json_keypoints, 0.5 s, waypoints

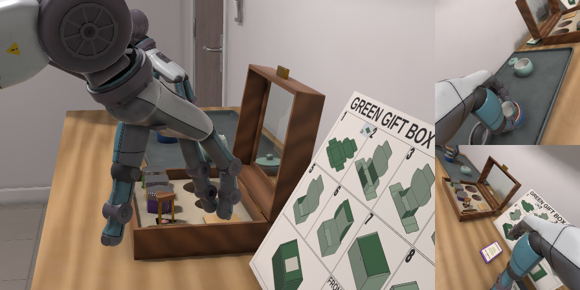R 647 -565 165, 0 0 -100, 85 53 0, 119, tips 21 -14 152, 30 130 154, 6 130 155. L 741 374 77, 1 -1 -100, -87 50 -2, 38, tips 20 -27 154, 30 -86 154, 5 -86 154. Base. Camera 582 -1235 423, 17 95 -26, 98 -17 1
{"right": {"points": [647.5, -564.5, 284.6, 588.1, -601.4, 164.8, 706.1, -527.9, 164.3], "thumb": [21.3, -13.5, 151.9], "index": [29.9, 129.6, 153.6], "middle": [5.8, 130.3, 154.5]}, "left": {"points": [739.8, 375.0, 196.9, 716.1, 388.3, 76.4, 766.8, 359.2, 77.4], "thumb": [20.2, -27.5, 153.5], "index": [29.9, -86.2, 154.4], "middle": [5.4, -86.4, 153.9]}, "base": [0.0, 0.0, 0.000]}

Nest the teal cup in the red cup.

{"right": {"points": [647.6, -564.4, 284.5, 588.2, -601.4, 164.8, 706.2, -527.9, 164.3], "thumb": [21.3, -13.4, 152.0], "index": [30.0, 129.5, 153.6], "middle": [5.7, 130.2, 154.5]}, "left": {"points": [740.0, 375.0, 196.8, 714.9, 389.0, 76.3, 768.0, 358.5, 77.3], "thumb": [20.0, -25.6, 153.5], "index": [29.9, -87.3, 154.4], "middle": [5.4, -88.2, 154.2]}}
